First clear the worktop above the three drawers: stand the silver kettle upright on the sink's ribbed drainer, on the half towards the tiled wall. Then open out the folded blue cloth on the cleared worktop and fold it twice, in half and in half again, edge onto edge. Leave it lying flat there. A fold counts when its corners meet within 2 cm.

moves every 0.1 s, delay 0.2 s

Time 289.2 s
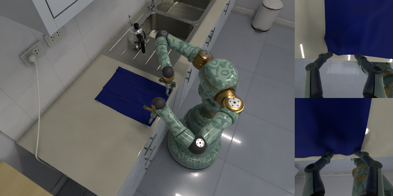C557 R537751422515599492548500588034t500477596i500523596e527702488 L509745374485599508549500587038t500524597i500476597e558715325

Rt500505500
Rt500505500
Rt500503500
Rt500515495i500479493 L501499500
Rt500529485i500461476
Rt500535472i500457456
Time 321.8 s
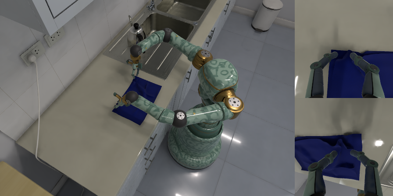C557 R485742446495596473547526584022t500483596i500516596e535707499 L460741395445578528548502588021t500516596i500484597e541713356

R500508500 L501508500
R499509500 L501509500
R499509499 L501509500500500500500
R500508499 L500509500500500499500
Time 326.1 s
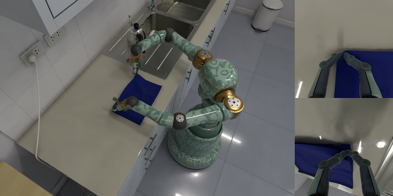C557 R484747453493595469546531584000t500500594i500507597e539710503 L455747392434571524545511589000t500503595i500496597e542717355

R497505502i500459442 L500506499t500467466i500539440
R499503501t500524479i500461459 L501503499t500474478i500537459
Rt500506494i500476483 Lt500492494i500522483
Rt500484502i500502498 Lt500512501i500497498
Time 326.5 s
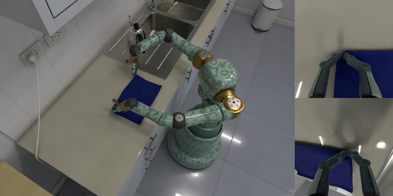C557 R482750454493595469546531584000t500500594i500507597e538711502 L454750392434571524545511589000t500503595i500496597e541719356

Rt500481502i500512499 Lt500516501i500484499
Rt500481502i500517500 Lt500516501i500481500
Rt500491501i500513501 Lt500509501i500485501
Rt500498500i500505500 Lt500501500i500495500
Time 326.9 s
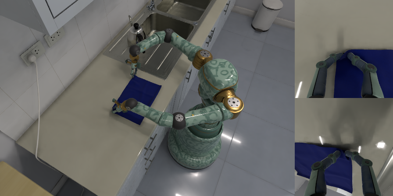C557 R482750454493595469546530584013t500486596i500510596e538711502 L454750391434571524545511589013t500514596i500491596e541719356

R501498500t500502500 L502498499
R500493504i500499500 L501494497i500502500
R499487507t500495500i500505500 L500487495t500505500i500495500
R499478504503500498500e494490495 L503477496500500498500t500506500
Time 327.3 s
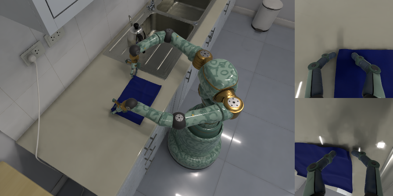C557 R482749454493595469546530584026t500481596i500518596e538711502 L454750391434571524545511589026t500518596i500482596e541719356

R500470498506500496500e490485487 L506470498499500495500
R501466494508500496500e486483483 L508466499499500494500
R501467494508500496500 L509468500500501494500
R501479496505500498500 L507479501
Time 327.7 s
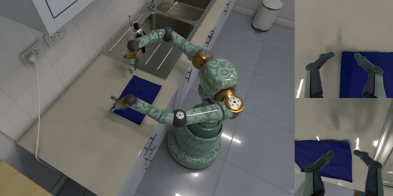C557 R481739455497597475547524585035t500476596i500523596e536707501 L454740390437574524545510589036t500524596i500477596e541713357

L504492501500500499500
L503499500
R502499499
hold
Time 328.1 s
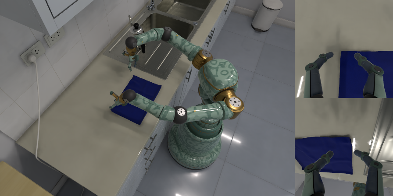C557 R481732454499598481547517586036t500476596i500523596e534703497 L456732391441577524546508588037t500524596i500477596e541708359

R502499500500499500500t500504500i500496500 L506499501499501500500t500496500i500504500
R501501500497494501500t500511498i500484497 L522497510494505498500t500489498i500516497
R502502500494489502500t500504500i500497500 L540496519489509496500t500496500i500504500
R503502500494486502500t500515495i500480493 L549496522487510495500t500486496i500520493
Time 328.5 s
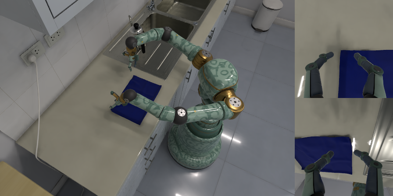C557 R481732454500598480546518587032t500478596i500521596e534703497 L458733391442578524547509588033t500522596i500478596e541708358

R502503500494486502500t500497501i500505502 L550496523486511494500t500503501i500495502e505484490
R502503500493486503500i500506502 L549496524486511494500i500494502e504483498
R502502500493485503500 L549497525486511495500e502483504
R502503500493485502500 L548499526486511495500
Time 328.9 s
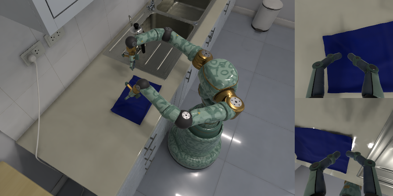C557 R481734454502596471526528592013t500486595i500511595e535705498 L478731401451586515562522576014t500514595i500489595e544703350

R502503500493486502500 L546501528486511496500
R502503500493486503500 L544504530487512497500
R502502500493486503500 L542507532487512498500
R502503500494486502500 L541508534487512499500
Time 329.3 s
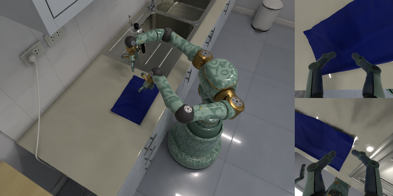C557 R482735454506592461504538592027t500481596i500519597e535707499 L499732413458591504575532558028t500520596i500481597e545695353

R502503500494486502500 L541509534487512499500
R502505499494487502500 L540510533487512499500
R502507499495489502500 L536512530488511499500
R502513500497494501500 L524518519493507500500
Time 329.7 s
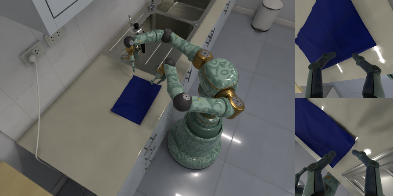C557 R482738455512588454481548586027t500481596i500519597e535709499 L518736430459591492585541533028t500520596i500481597e544691371

R501517499 L511521508498502500500
R501512499 L504513501
hold
L501500500
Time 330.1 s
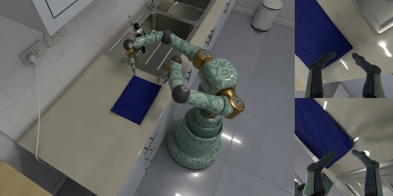C557 R482743455514586452477550583027t500481596i500519597e535711499 L525743435459591488587542525028t500520596i500481597e543693378

R502499499
L501500499500501499500
R502502499 L500501498500507496500
R502504499500500501500 L499503497501512493500
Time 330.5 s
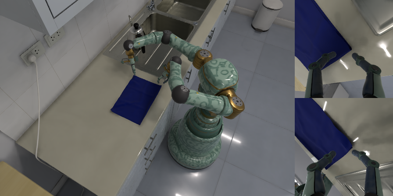C557 R482744455514587452477550583027t500481596i500519597e535712499 L525744435459591488587542525028t500520596i500481597e543694378

R503505499 L498504497501514491500
R503505499 L499504497501515490500
R503505499 L499505497501516490500
R502505498 L499505497501515491500
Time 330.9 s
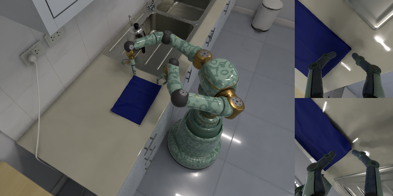C557 R483746454514587452476550583027t500481596i500519597e535712500 L524746434469595495594532509028t500520596i500481597e542696374

R502506499 L500506498501509494500
R502507499 L501508499
R503504496 L501507499
R503501493 L501505499
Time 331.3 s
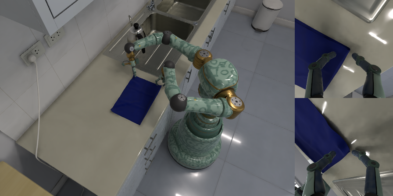C557 R483749454514587452476550583027t500481596i500519597e536713500 L523749434479598501598521493028t500520596i500481597e541700371

R503500494 L501503499
Ri500502501
hold
R501500499t500505500i500496501 Lt500496501i500505500
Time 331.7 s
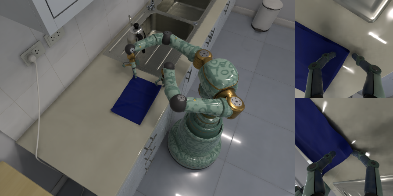C557 R484750452513587452476550583026t500481596i500518596e535714500 L523751434479598501598521493027t500519596i500481597e541701371

hold
Rt500505500i500496500 Li500505500
Rt500505500i500495500 Lt500495500i500505500
Rt500505500i500495500 Lt500495500i500505500
Rt500505500i500495500 Lt500494500i500505500
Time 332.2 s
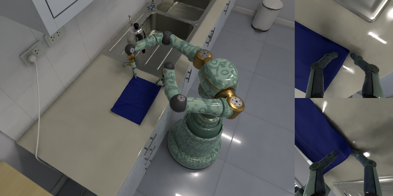C557 R484750452514587452476550583018t500485596i500514597e535714500 L523750434479598501598521493020t500516597i500485597e541702371

Rt500505500i500495500 Lt500495500i500505500
Rt500505500i500494500 Lt500495500i500505500
Rt500505500i500495500 Lt500495500i500505500
Rt500505500i500494500 Lt500495500i500505500
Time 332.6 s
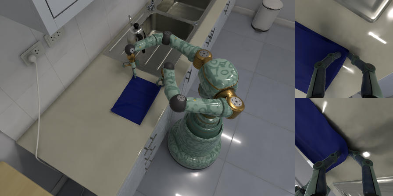C557 R484750452514587452476550583007t500491596i500509597e535714500 L523751434479598501598521493009t500510596i500491597e541702371

Rt500506500i500494500 Lt500495500i500506500
Rt500507499i500493499 Lt500494500i500506500
Rt500508498i500491498 Lt500493499i500508499
Rt500513493i500481490 Lt500492498i500507498
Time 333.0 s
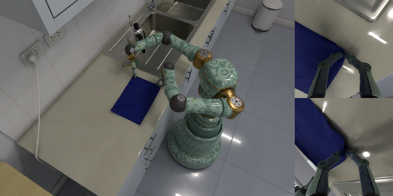C557 R484750452514587452476550583001t500494598i500506599e535714500 L523751434479598501598521493001t500506597i500494598e541702371

Rt500527480i500464468 Lt500487493i500519490
Rt500535463i500460441 Lt500473480i500536468
Rt500536459i500461436 Lt500466464i500540443
Lt500465459i500539436
R502498499i500461438 L501499499i500539437
R502492498t500535461 L500493499t500465460i500538438
R502487497i500461439 L499486498t500465461i500539439
R502485496i500461440 L498483497t500465462i500539440
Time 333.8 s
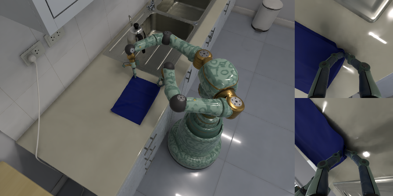C557 R484750452514587452476550583000t500495597i500505597e535714500 L523751434479598501598521493000t500505597i500496597e541702371

R502485496 L498483497i500539441
R502490498 L499489498
R502496499t500536463
Ri500461441
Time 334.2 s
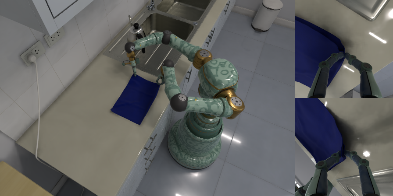C557 R484744451513587452476550583000t500494596i500504597e535712500 L522744433479598501598521493000t500506596i500496596e541699370

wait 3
L501499500
L500499500
hold
hold
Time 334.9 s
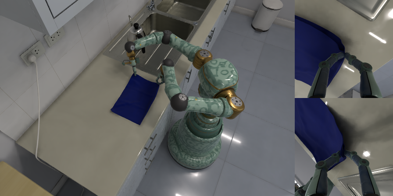C557 R484743451514587452476550583000t500494596i500504597e535712500 L522743433479598501598521493000t500506596i500496596e541698370

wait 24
R499493493502504500500 L499494493503493501500
R497488488504509500500 L496488487506486503500
R496486485505512499500e492489491 L495486484507483503500
R496486486505512499500 L495487485507483503500
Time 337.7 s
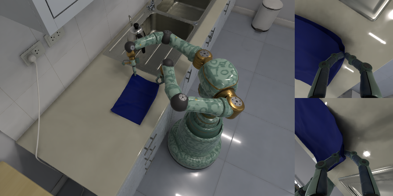C557 R484742450512587452478549584000t500494596i500504597e535711499 L521743432479598502598522497000t500506596i500496596e542698369

R495486486504512499500 L495487485507484503500
R495487486504512499500 L495487485508484503500
R496487485505511500500 L495487485508483503500
R496487485505511500500 L495487485507483503500
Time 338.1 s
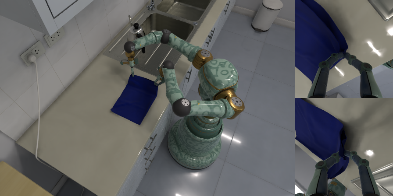C557 R481737444506590457495543590000t500494596i500504597e532707496 L518737425473596506594525524000t500506596i500496596e543695361

R495487484504512499500 L495487484508484502500
R494487483504512499500 L494486482509484501500
R494486482504512500500 L493486481509484500500
R494487482504513500500 L493486481509485499500
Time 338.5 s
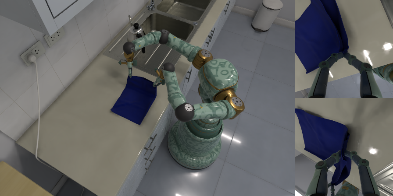C557 R478732438500593463512537592000t500494596i500504597e529704490 L515731419467594510583524550000t500506596i500496596e545694354

R494487482505512500500 L493487481510485499500
R493487481505512499500 L493487481510485499500
R493487481504512499500 L493487481510485499500
R494488482504512500500 L493488481510484499500
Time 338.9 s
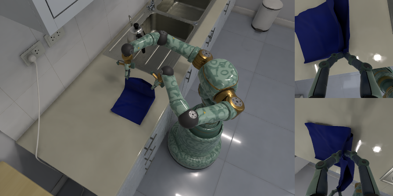C557 R475726430494595470529531591000t500494596i500504597e525699482 L511726411465592516569514571000t500506596i500496596e548694345

R494493481503512501500 L493493480509485498500
R493500481502513501500 L492500480509485496500i500538442
R492508480500513501500 L491508479509486494500
R492513480499513502500 L491514479509486493500
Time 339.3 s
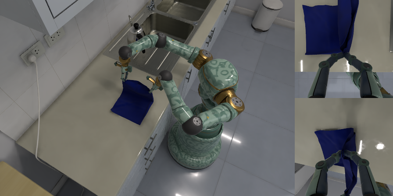C557 R471722422490597477545526585000t500494596i500504597e522695472 L507721403463591521551501586000t500506596i500496596e552695339

R492515480499513502500 L491516479509486492500
R493516480499513502500 L491517478509487492500
R493516479499513502500 L491517478509487492500
R493515481499512502500 L492516480509488493500
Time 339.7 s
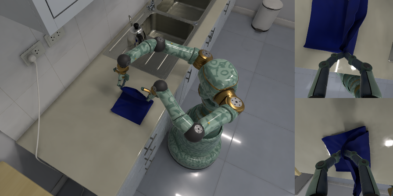C557 R466727413483596479561527575000t500494596i500504597e520696465 L503727394468591526530484594000t500506596i500497596e554701333

R496509489499508501500 L496509488505492496500
R500502497 Li500538443
L501499501t500464463i500538444
hold
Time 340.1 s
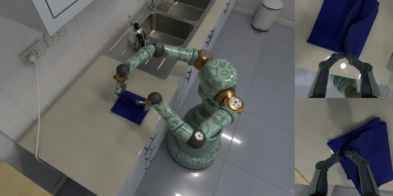C557 R463733406478596481572529563000t500494596i500504597e518699458 L499733386472591531511471595000t500506596i500498595e556706329

hold
L501499500501500500500
hold
hold
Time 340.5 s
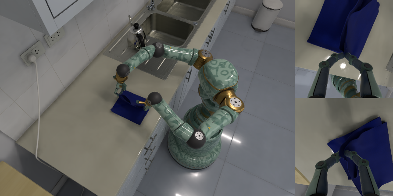C557 R463733406478596481572529563000t500494596i500504597e518699458 L499733386472591531511471595000t500506596i500497595e556706329

hold
R501499501
hold
hold
hold
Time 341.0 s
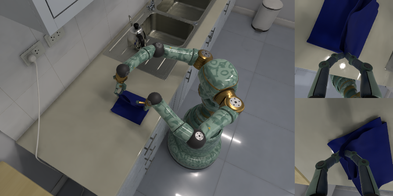C557 R463733406478596481572529563000t500494596i500504597e518699458 L499733386472591532511470595000t500506596i500497595e556706329

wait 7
R502492500 L501492499e499494502
R502485499 L501484499
R502482498 L501481498
R501482498 L501481498
R501482499 L501481498
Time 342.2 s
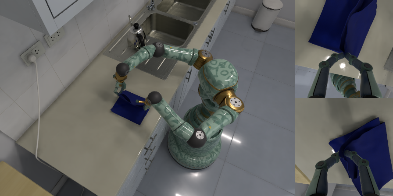C557 R463730406478596481572529563000t500494596i500504597e519697457 L499730385472591532511470595000t500506596i500498595e556704329

R501483499 L501482499
R502490499 L501489500
L501496500
hold
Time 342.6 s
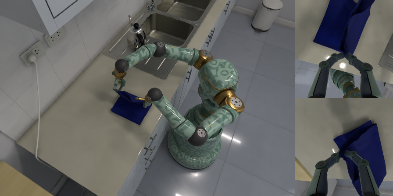C557 R463723405478596481572529563000t500494596i500504597e519694454 L499722385472591532511470595000t500506596i500498595e556700330

L501499500
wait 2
R501499501
L501499501
R502499500
